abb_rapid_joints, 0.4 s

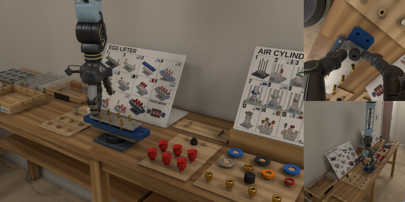R joints -8 71 1 106 -10 3 -11, 611 85 897, 0 0 -100, 87 49 1, 29, tips 0 -27 176, 30 124 157, 0 25 178, -30 125 157. Torso joints 867. Base. Camera -279 -722 1381, 79 50 -36, 53 -85 -1
MoveAbsJ [-8.2,70.7,0.6,105.9,-9.6,3.2,-11.1], vmax, fine, tool0;
g_MoveTo 28.9;
Set_thumb [0.0,-27.4,175.7];
Set_index [30.3,124.1,157.4];
Set_middle [0.0,24.8,178.3];
Set_ring [-30.3,124.7,157.0];
Set_torso [867.3];
Set_base [0.0,0.0,0.0];

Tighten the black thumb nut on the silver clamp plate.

MoveAbsJ [-8.2,70.7,0.6,105.9,-9.5,3.2,-11.1], vmax, fine, tool0;
g_MoveTo 7.0;
Set_thumb [0.0,-17.6,174.0];
Set_index [30.3,119.6,161.4];
Set_middle [0.0,10.5,174.2];
Set_ring [-30.3,120.7,160.5];
